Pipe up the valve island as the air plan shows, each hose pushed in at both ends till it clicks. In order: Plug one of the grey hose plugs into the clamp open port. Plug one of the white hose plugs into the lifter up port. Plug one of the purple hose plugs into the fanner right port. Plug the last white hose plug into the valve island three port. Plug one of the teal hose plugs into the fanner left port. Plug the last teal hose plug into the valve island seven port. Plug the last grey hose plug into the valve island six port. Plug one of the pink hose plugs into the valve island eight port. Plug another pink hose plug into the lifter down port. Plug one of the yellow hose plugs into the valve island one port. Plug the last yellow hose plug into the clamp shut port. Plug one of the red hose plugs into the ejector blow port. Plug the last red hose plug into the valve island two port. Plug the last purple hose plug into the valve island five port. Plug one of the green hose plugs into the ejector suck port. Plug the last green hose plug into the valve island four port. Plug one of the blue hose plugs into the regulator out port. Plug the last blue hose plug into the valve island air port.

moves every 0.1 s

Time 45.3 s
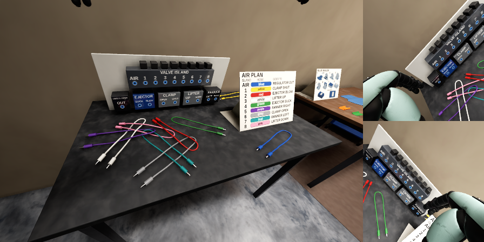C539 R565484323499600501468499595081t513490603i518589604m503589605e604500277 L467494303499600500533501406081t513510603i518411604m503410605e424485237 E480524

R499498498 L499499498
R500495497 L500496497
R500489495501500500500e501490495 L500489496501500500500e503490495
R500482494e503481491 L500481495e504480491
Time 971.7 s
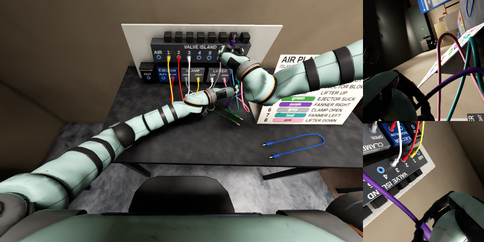C559 R544553359524483596403500524004t515527590i515548592m506538553e603508286 L557593351556525579424553537000t515466590i517461591m506463557e449594292 E500552

hold
Lm500500498
Lt503484489m500500498
Lm500500498
hold
Lt501494497i501503497m500500501
Lm500500502
Li501503497m500500503
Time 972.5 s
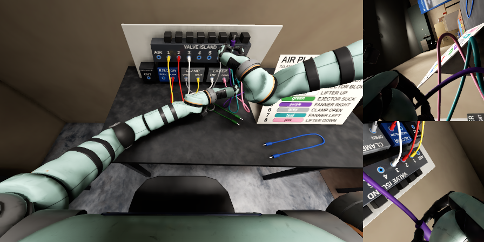C559 R544553359524483596403500524004t515527590i515548592m506538553e603508286 L557593351556525579424553537000t515465590i516460591m506463554e449594292 E500552

Lt501492495i501506495
Lt502491494i502507494
Lt503485489i504515487m500500499
Lm500500498
Rt500506498 Lm500500498
Lm500500498
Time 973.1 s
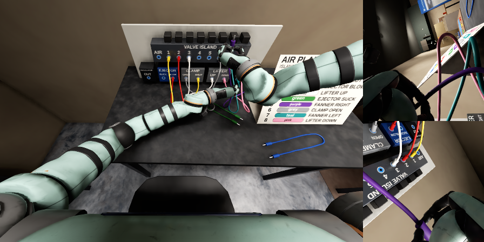C559 R544553359524483596403500524004t515527590i515548592m506538553e603508286 L557593351556525579424553537000t515465590i516460591m506463554e449594292 E500552

hold
Lt501494497i501505496
Li501504497m500500501
Lt501494496i501504496m500500502
Lt501493496i501505496m500500503
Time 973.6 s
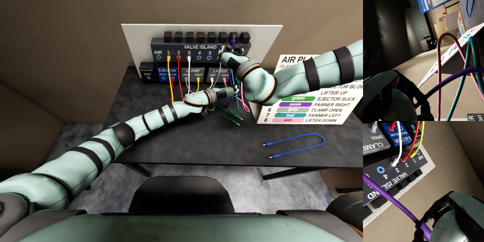C559 R544553359524483596403500524004t514527590i515548592m506538553e603508286 L557593351556525579424553537000t515465590i516460591m506463554e449594292 E500552

Lt501492495i501506495
Lt502491494i502508494m500500501
Lt503485489i504516487m500500499
Lm500500498
Lm500500498
Li504515487m500499498
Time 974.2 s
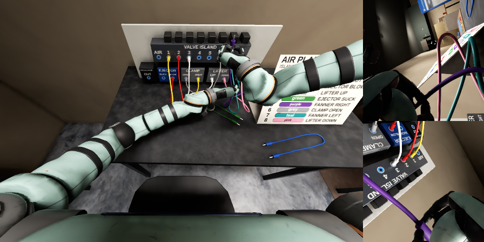C559 R544553359524483596403500524004t514527590i515548592m506538553e603508286 L557593351556525579424553537000t515465590i516461591m506462554e449594292 E500552

hold
Lt500500499i500500499
R498498500499500500500 Li500499499m500501503
R498499501498499500500e503503499 L498499499499500499500t500498499i500500499m499501505
R497499503496498501500e505503498 L497499499t502491495i502507495
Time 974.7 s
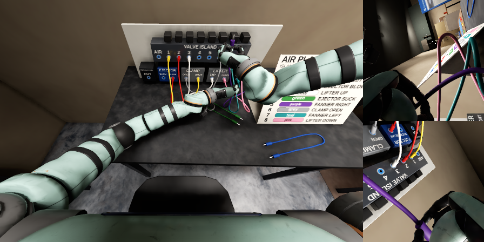C559 R543553360523486596403500523004t514527590i515548591m506538553e604509286 L556593351557526578425554537000t515465590i516460591m505463557e449594292 E500552

R497499505493497502500e504500497 L497499498499501499500t503485489i504516487m499500500
R496500506491496502500e505499496 L496498498498501498500m500500498
R495501507489495502500e506502496 L495499498498500498500t503485489
R495502509488494503500t501509496i502492495e506503496 L494499498498501498500m500500498
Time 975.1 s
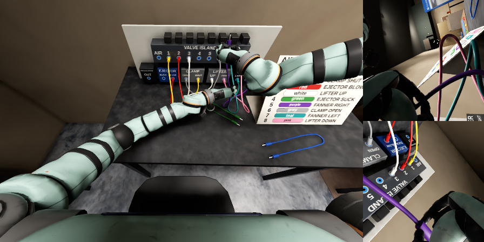C559 R541555364517501599401500517004t514527591i515548591m506538553e606510284 L555594351558526577426557536000t515465591i516460591m505463555e448595292 E500552

R495502509488494503500t501511495i502490494e505503497 L494498498498501498500m500500498
R495503508488495503500t502512494i503489493 L495498498497500498500
R496503508488496503500t502513493i502487492 L495498499497499498500m500499498
R496504508488496502500t502509496i502491495m500500499 L494497498497499499500
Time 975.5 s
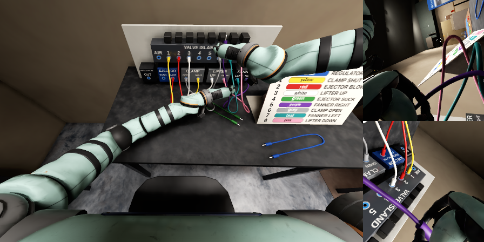C559 R540558368509520598401498510003t514527590i516548591m506538553e607510283 L553594350559528576428561533000t515465591i516461591m505462553e446596291 E500552

R495505508487496502500t501507497i501493496 L494497498496499499500
R495506508487496502500t501506498 L494497499496498499500
R496507508488497502500 L494496499496498499500
R497508508488497502500 L494496499496498499500
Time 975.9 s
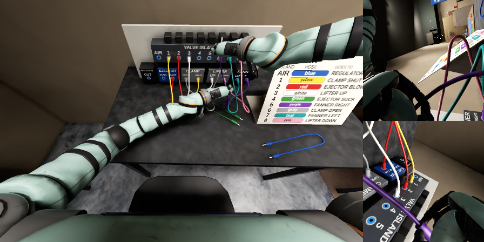C559 R538563372503539592400496505004t514527590i515548591m506538552e605509285 L551593350557532576428564527000t515465591i516461591m505462552e444596291 E500552

R496509507487496502500t501507497 L494496499495498499500
R496509507487497502500 L494495499495498499500
R496510507487497501500 L494495498495498499500
R496510507487497501500 L494495499495498499500
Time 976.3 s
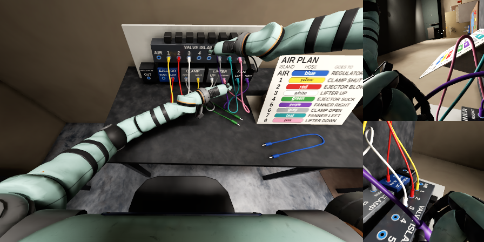C559 R536569376497557582400494501004t514527590i515548591m506538552e603511288 L548592350555538575428566520000t515465591i516461591m505462552e442596291 E500552

R496511506487498501500 L493494500494498499500
R497512506488499501500 L493494499493498500500
R497512507488499501500 L493494499493497499500
R496513507487498501500 L493494499493497499500
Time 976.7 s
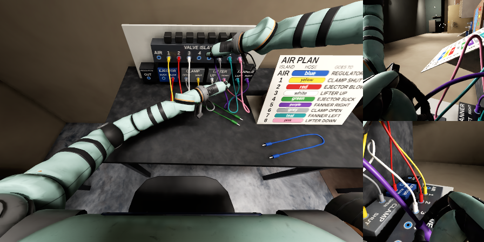C559 R535575379495570571400493500004t514527590i515548591m506538552e598513293 L546590350553544573428569511000t515465591i516461591m505462552e440595292 E500552

R497515506487498501500e489516514 L493493499493498499500
R497515506487499501500t502509496m500500501 L493492499491498500500
R498515505487500502500t502511495i502491494 L493491499490497501500
R498513504489501501500t501507497i501494496 L494491499491497501500
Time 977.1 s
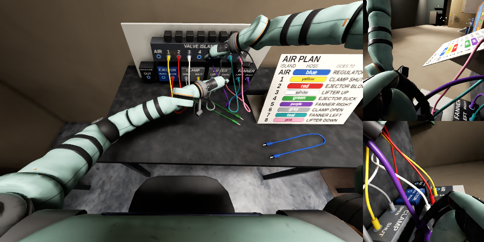C559 R534583381492584553400490500003t515527590i515548591m506538553e593518298 L543587349550555567428569497000t515465591i516461591m505462552e437591294 E500552

R498512503491500501500i501494497 L495493499492498501500
R498508502494500501500 L495494498494498501500
R499506501496500500500t501508497i501493496 L496495498496499500500
R499502499498500500500t501507498i501493497 L498496498498500500500
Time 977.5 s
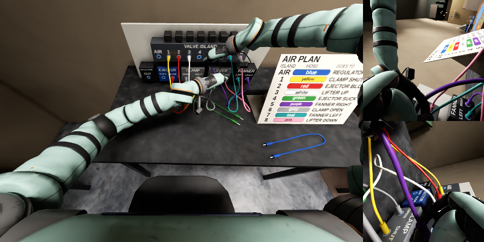C559 R534587382491589545401490501004t515527590i515548591m506538553e589522301 L541585349548561564427568490000t515465591i516461591m505462552e435588296 E500552

R499499499
Rt501508497i501493496
Rt501507497
hold
